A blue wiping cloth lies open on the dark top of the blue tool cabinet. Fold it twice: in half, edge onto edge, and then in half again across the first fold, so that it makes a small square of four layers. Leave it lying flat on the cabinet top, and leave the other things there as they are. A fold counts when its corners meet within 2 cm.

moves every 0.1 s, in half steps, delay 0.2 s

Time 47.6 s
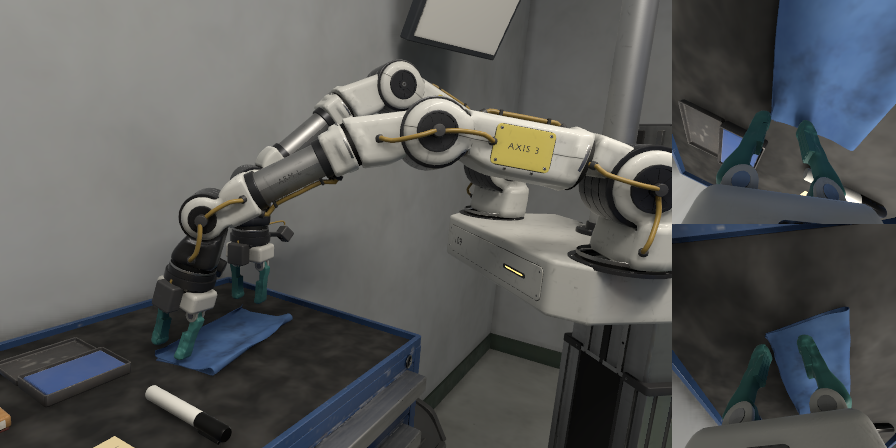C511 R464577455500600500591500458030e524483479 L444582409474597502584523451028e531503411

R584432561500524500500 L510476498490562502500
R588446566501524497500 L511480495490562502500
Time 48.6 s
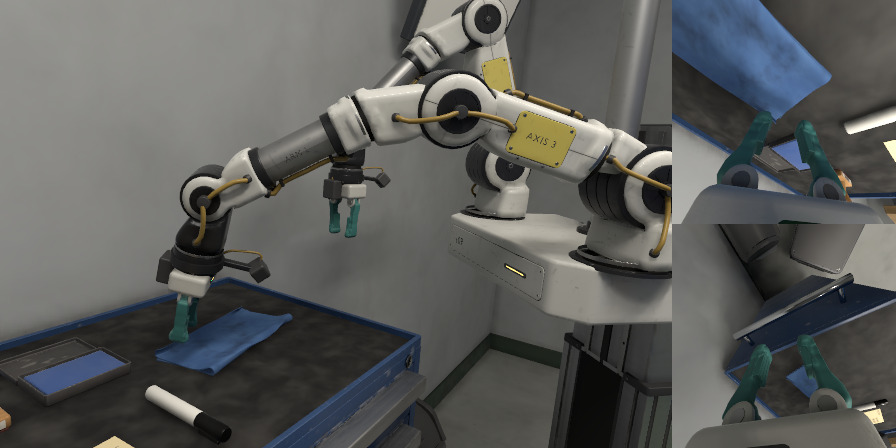C511 R506553485499600500566500425030e563450493 L449575406479597512495511401027e533495402

R563490542501516497500 L511504495496536500500
R535494524 L505504498496520500500
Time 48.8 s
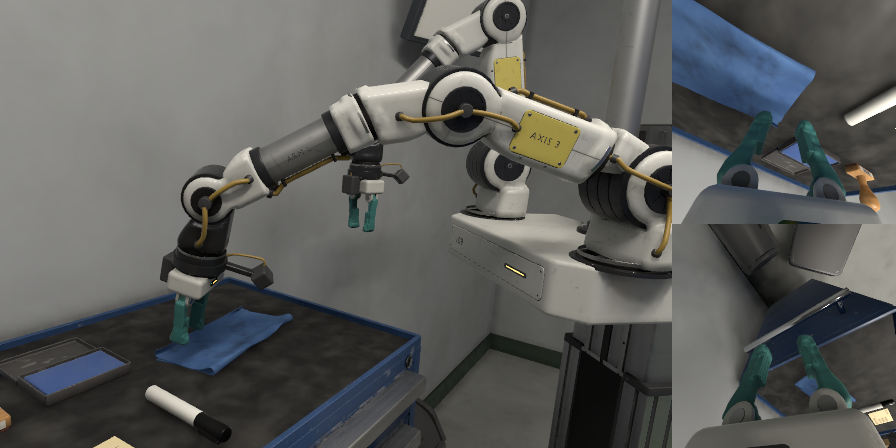C511 R515551492499600500560500420030e573448495 L451575405481597513475508404027e534494399

R513498510502504499500
hold
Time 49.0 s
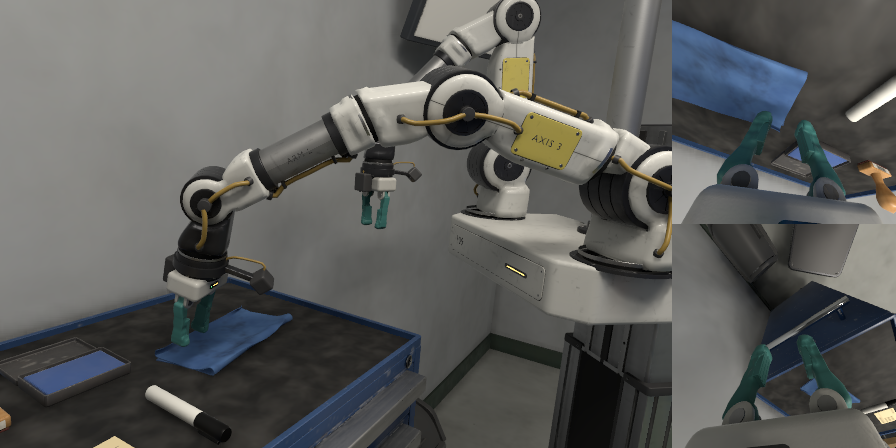C511 R521551495500600500556500417030e580447496 L452575405483598513464506407027e534494398

hold
hold
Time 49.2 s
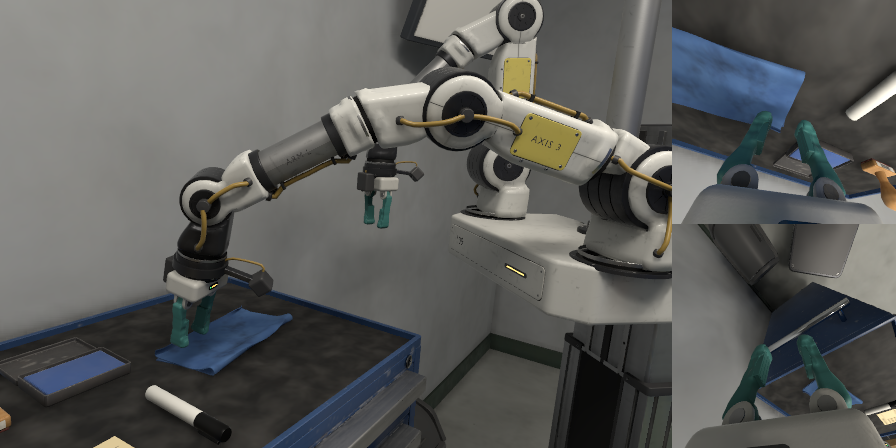C511 R521551496500600500555500417030e581447496 L452576405483598513462506407027e534495398

L498512501
L495530502500502500500
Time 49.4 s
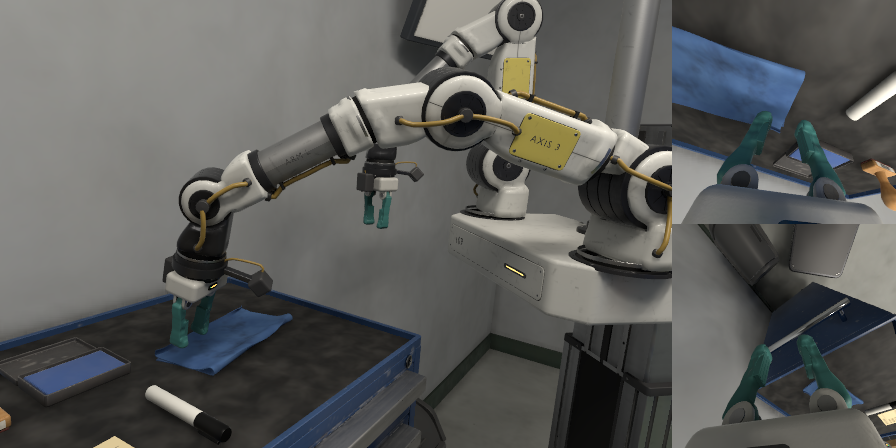C511 R521551496500600500555500417030e581447496 L452576405483598513463506407027e534495398

L493544503500504500500
L495544502
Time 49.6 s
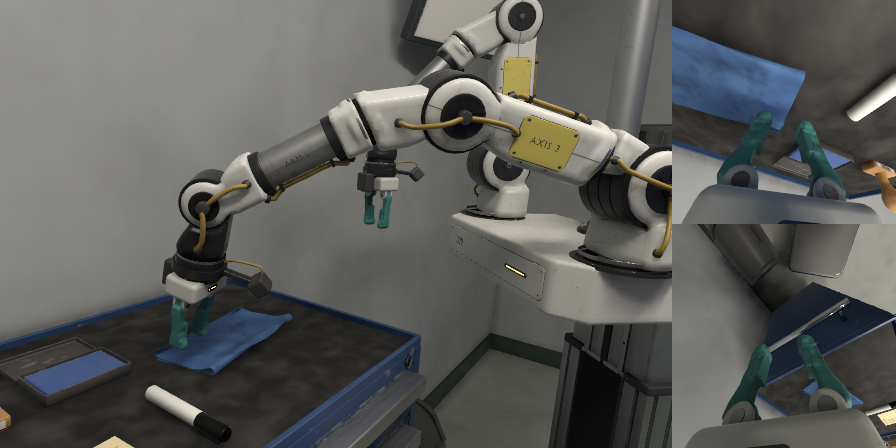C511 R521551496500600500555500417030e581447496 L451577405483598513463506407027e533495398

L499534503501502502500
L503522501501502502500
